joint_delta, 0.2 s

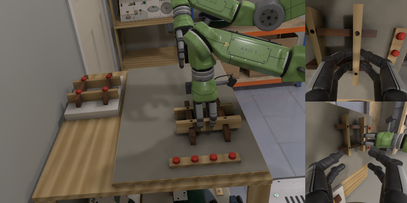R joints 15 -7 63 58 118 -158 -14, 501 -131 183, 0 71 -71, 0 71 71, 57, tips 18 -37 146, 18 37 146, -18 37 147, -18 -37 147. L joints -20 -14 68 51 50 -133 -20, 475 53 65, -1 0 -100, -1 100 0, 9, tips 18 13 146, 18 -12 146, -18 -12 146, -18 13 146. Torso joints 681. Base. Camera 575 781 606, 5 -85 -53, -99 1 -11

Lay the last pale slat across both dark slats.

R500499500500500500500501t500500500i500500500m500500500r500499500 L499501473509479531480491t500474486i500535478m500536477r500464479 B500500500
